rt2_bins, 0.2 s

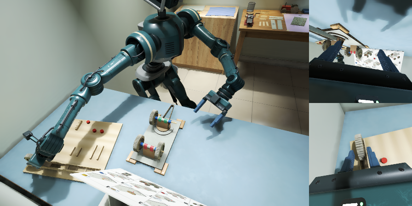R 79 -890 71, -62 -41 -66, -55 83 0, 34. L 497 -251 83, -20 -76 -62, 97 -26 0, 100. Base. Camera 744 -764 712, -54 48 -69, 71 69 -9

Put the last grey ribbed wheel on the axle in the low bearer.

0 125 127 126 128 128 128 187 128 128 128 128 128 128 24 128 128 128
